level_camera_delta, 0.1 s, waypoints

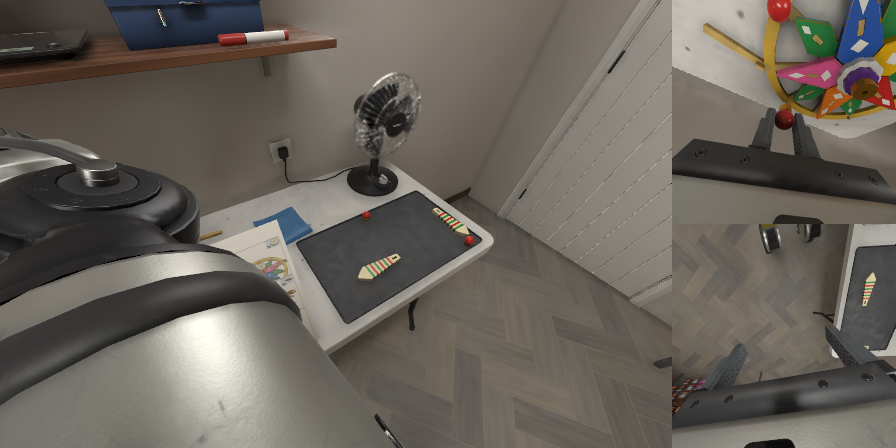R 338 132 57, 0 100 0, -66 0 75, 110. L -501 478 457, -31 91 29, -67 1 -74, 25. Base. Head 49 46. Camera 1332, 0 72 70, 100 0 0

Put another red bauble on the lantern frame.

R500500500 L460500490500505500476 B499500500 E500500
